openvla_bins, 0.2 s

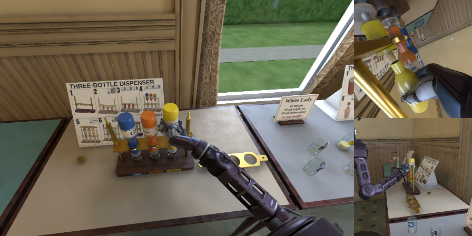R -15 14 536, -29 -88 38, -95 22 -22, 43, tips 16 18 107, 20 74 108, 1 74 110, -8 33 55, -18 33 50. Base. Head -23 43. Camera 616, 0 -73 -68

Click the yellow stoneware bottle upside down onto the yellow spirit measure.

129 128 129 130 129 127 91 128 128 128 128 128 128 128 128 128 128 128 128 128 128 128 128 128 128 128 128
